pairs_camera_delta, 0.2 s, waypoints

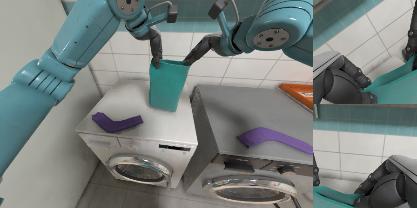R 108 -148 369, -57 36 74, 33 -72 61, 0, tips 13 36 126, 21 50 126, 4 50 127. L 7 -155 385, 19 65 73, -15 76 -63, 3, tips 15 -34 126, 22 -51 126, 3 -52 126. Base. Head 9 40. Camera 430, 0 -76 -65

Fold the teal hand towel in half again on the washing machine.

R: position x=-3 y=+17 z=-2 rotation rx=+0.5 ry=+0.0 rz=+0.0 thumb thumb_x=+3 thumb_y=+18 thumb_z=-6 index index_x=+0 index_y=-10 index_z=-4 middle middle_x=+1 middle_y=-6 middle_z=-4 | L: position x=-2 y=+17 z=-2 rotation rx=+0.5 ry=+0.0 rz=+0.0 grip=-3 thumb thumb_x=+2 thumb_y=-24 thumb_z=-8 index index_x=-2 index_y=+13 index_z=-6 middle middle_x=+1 middle_y=+8 middle_z=-4 | base forward=+0 left=+0 turn_left=+0.0 | head pan=-0.1 tilt=+0.0
